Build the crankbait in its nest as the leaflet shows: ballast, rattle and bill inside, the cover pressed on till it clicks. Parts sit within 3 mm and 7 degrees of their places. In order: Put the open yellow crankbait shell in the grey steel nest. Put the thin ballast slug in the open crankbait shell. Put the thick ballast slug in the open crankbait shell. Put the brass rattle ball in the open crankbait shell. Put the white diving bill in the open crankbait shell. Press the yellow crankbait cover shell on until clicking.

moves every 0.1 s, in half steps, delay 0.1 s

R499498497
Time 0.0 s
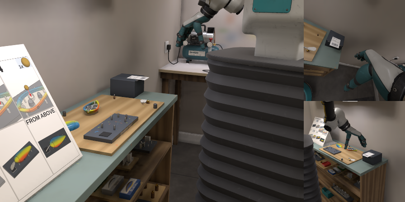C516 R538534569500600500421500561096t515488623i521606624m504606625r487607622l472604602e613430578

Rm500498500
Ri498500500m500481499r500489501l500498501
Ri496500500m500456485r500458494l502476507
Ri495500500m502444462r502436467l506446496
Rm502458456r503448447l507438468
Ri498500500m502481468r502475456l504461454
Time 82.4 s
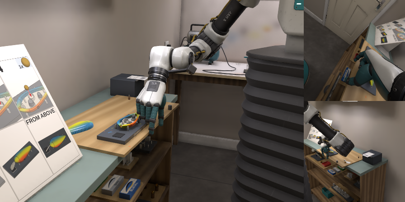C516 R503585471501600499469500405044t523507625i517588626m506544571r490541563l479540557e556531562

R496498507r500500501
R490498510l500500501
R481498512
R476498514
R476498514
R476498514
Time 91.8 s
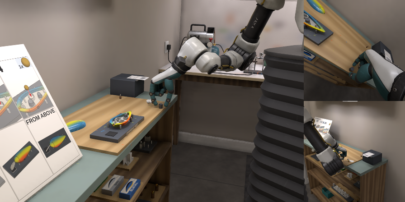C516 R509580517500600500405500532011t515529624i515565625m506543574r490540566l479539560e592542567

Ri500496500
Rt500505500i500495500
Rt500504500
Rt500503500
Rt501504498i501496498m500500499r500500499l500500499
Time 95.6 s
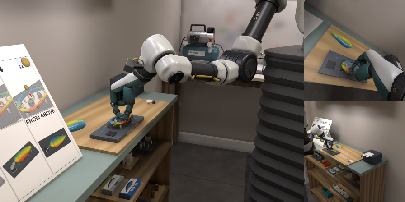C516 R479575463499600500416500554002t515535624i516560625m507545564r490542557l479541553e570539494

Rt500498500i500502500
Rt499496500i499504500
Rt500497500
Rt500497500i500502500m500500501r500500501l500500501
Rm500500502r500498503
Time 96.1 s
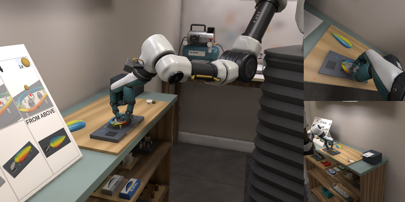C516 R479575463499600500416500554009t515531625i515564626m507545564r490542558l479541553e570539494

Rm500497505r500498504l500499502
Rm500499504r500499502l501498503
Rr500500502l501498503
Rm500500502r500500502l501499503
Rm500500502l500500502
Rr500500502l500500502
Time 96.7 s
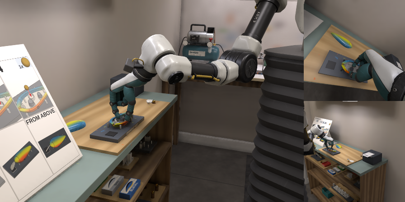C516 R479575463499600500416500554009t515530625i516564626m507543570r490541563l479539558e570539494

Rm499500502r500500502
Rm499500502r500500502l500500502
R504498500m500500502r500500502
R505498499m500500502
hold
Rm500501502
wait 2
R504472505499500502500
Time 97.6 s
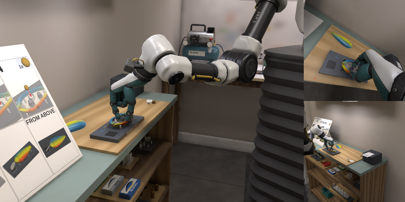C516 R479575463499600500416499554009t515530625i516564626m506544574r490541566l479539560e570539494

R510448515495502504500
R522448550487508511500
R535468587478512515500
R545482618477516517500
R549486632477520517500
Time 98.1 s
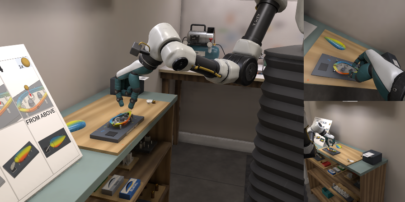C516 R483566474491599489419499559009t515530625i516564626m506544574r490541566l479539560e575547509

R549492635483520513500
R549496632492520507500
R549498632501520498500
R549502632510520490500
R546510628518520480500
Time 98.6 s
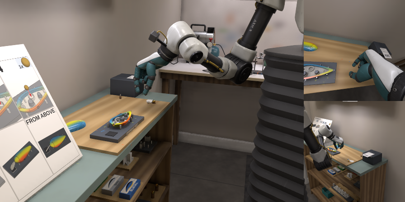C516 R494565507483597483430500572009t515530625i516564626m506544574r490541566l479539560e580546550

R543522626522520474500
R534534605521518475500
R524542574514512483500
R516536541508506491500
R508518518
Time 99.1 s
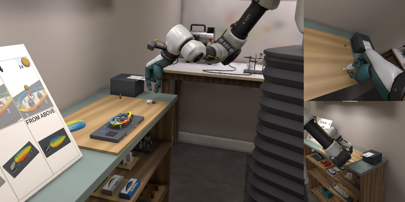C516 R502573532498600499441500581009t515530625i516564626m506544574r490541566l479539560e578535570

R505502507501500498500
hold
hold
R502500504
R502516501t500499500i499501500
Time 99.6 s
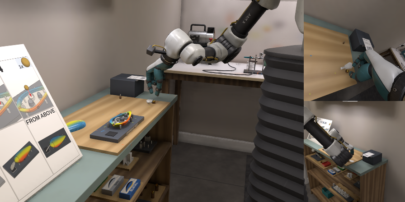C516 R503574533500600500441500581009t515530625i516564626m506544574r490541566l479539560e578535571

R501532498
R503538499500502500500
R503532502
R502518504
R502506504502500501500
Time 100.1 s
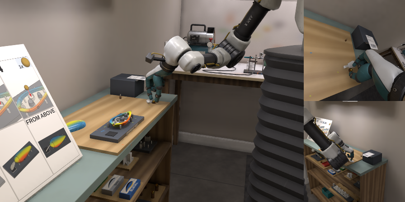C516 R502581533500600500441500581010t515529625i515564625m506544575r490541566l479539560e581539566

Ri500501500
hold
hold
R505502503
R506500501i500502501
R507500500505500503500
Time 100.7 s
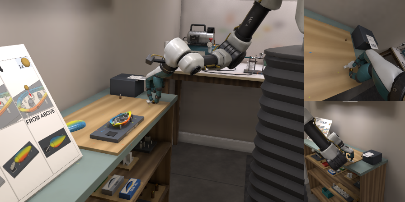C516 R502581533499600501441499581010t515529625i515564625m506544575r490541566l479539560e582540566

R506502497508500507500
R506502497508500507500i499502500
R504504500
hold
Ri500501500
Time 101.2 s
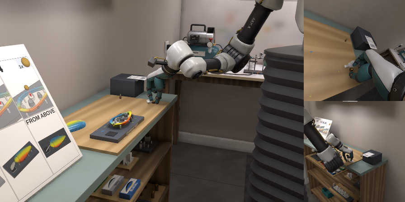C516 R503582533496600505441493581011t515529625i515565625m506544575r490541566l479539560e585543561

hold
Ri500501500
hold
hold
Rt500506500i500496500
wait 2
Rt501501500i501494500
hold
Ri501494500
